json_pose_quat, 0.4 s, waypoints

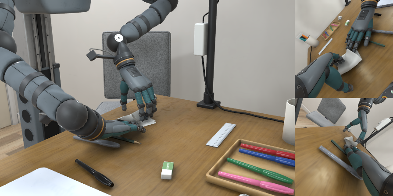R 390 -154 699, 4 25 -97, -13 96 24, 33, tips 55 104 74, 26 147 93, 4 157 97, -18 146 97, -40 123 85. L 330 12 758, -4 1 -100, -96 27 5, 81, tips 15 1 124, 21 -95 125, 4 -95 125, -12 -95 121, -28 -96 107. Camera 869 -703 1085, -54 79 -30, 83 56 -2
{"right": {"position": [0.390, -0.154, 0.699], "rotation": [0.030, -0.064, 0.990, 0.122], "gripper": 0.033, "thumb": [0.055, 0.104, 0.074], "index": [0.026, 0.147, 0.093], "middle": [0.004, 0.157, 0.097], "ring": [-0.018, 0.146, 0.097], "little": [-0.040, 0.123, 0.085]}, "left": {"position": [0.330, 0.012, 0.758], "rotation": [0.014, 0.602, -0.798, -0.018], "gripper": 0.081, "thumb": [0.015, 0.001, 0.124], "index": [0.021, -0.095, 0.125], "middle": [0.004, -0.095, 0.125], "ring": [-0.012, -0.095, 0.121], "little": [-0.028, -0.096, 0.107]}}

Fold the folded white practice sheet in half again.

{"right": {"position": [0.389, -0.156, 0.693], "rotation": [0.029, -0.065, 0.992, 0.105], "gripper": 0.029, "thumb": [0.056, 0.104, 0.074], "index": [0.027, 0.143, 0.097], "middle": [0.004, 0.153, 0.102], "ring": [-0.018, 0.145, 0.097]}, "left": {"position": [0.332, 0.011, 0.758], "rotation": [0.014, 0.588, -0.809, -0.019], "gripper": 0.080, "index": [0.020, -0.094, 0.125], "middle": [0.005, -0.093, 0.125]}}
